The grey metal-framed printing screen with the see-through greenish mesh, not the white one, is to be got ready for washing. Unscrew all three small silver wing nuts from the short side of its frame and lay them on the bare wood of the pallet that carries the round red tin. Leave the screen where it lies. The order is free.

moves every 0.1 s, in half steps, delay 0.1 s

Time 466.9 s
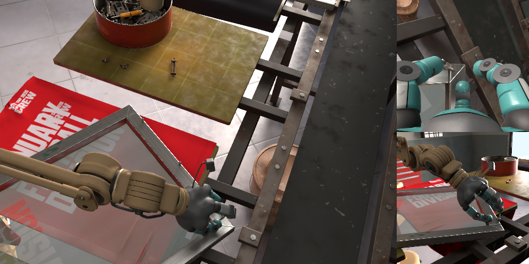C554 R523731361575566511524488404039t500460620i524514620m480511621e377678379

R537496488488488489500
R538504487491490492500
R527510490
R511514494500500497500
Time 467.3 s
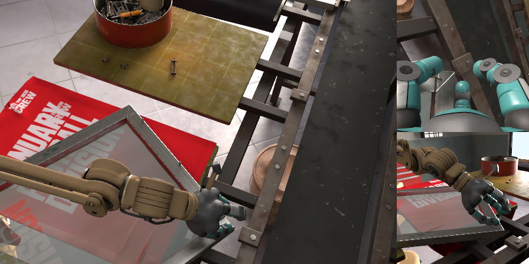C554 R530731358577562511529481406039t500460620i524514620m480511621e382691378

R503518500
R496512504
R492508509t500498501
R489508509t500495502
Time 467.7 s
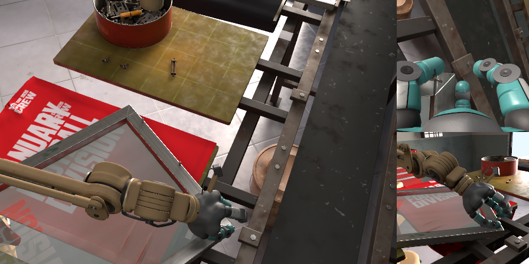C554 R529733359578562512529482406037t500463619i524514620m480511621e381690378

R487508507t500492502
R487508507t500488503
R486508506t500486502
R485508505t500485502
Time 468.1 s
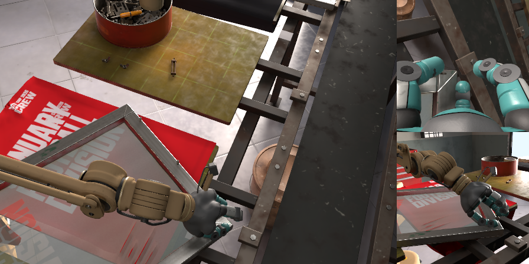C554 R526733360578561512528482406040t500459620i524514620m480511621e380684378

R483508500t500488501
R483500495t500499499
R483496492500500500500t500508499
R489500497509508505500t500515498
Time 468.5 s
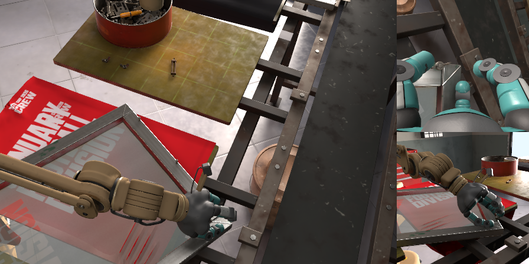C554 R523734360578562512529481406046t500450621i524514620m480511621e378679379

R492502500519516510500t500522495
R493502504523520511500t500524492
R494504506521520509500t500521491
R496506504514514505500t500511494
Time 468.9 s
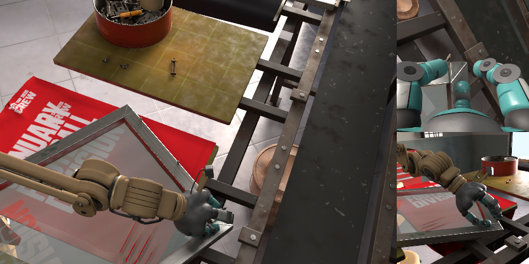C554 R522735360575565511517497401030t500473615i524514620m480511621e377678379

R499508501t500496501
Rt500478508
Rt500470509m497502502
R501504501t500470505m494503503
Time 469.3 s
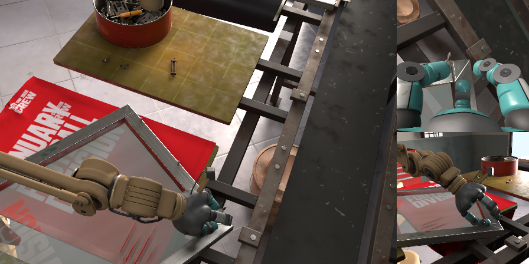C554 R521736360575566510514499401033t500465618i524514620m483510619e377678379

Rt500493501m492505505
R503502500500498500500t500507499m489506505
R504498501494494497500t500513498m487507505
R504494501489490495500m488507504
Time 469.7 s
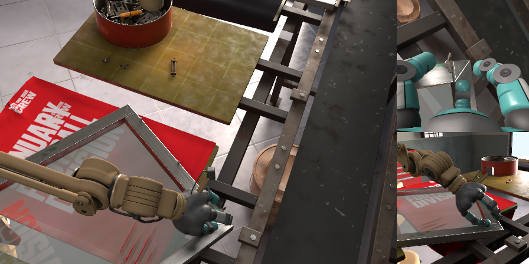C554 R522735360575566511516498401042t500455621i524514620m481511621e378679379

R507492501486486495500t500505499
R506492500484486493500m493504502
R506492500484486493500m497502500
R504494499484486493500
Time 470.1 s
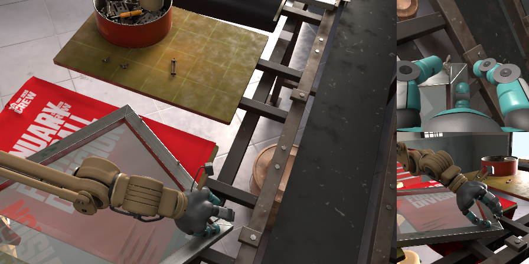C554 R523734360576564511525486404045t500460620i524514620m473515624e377678379

R503494497484486493500
R501496496486488495500
R500500494491492497500
R498502490
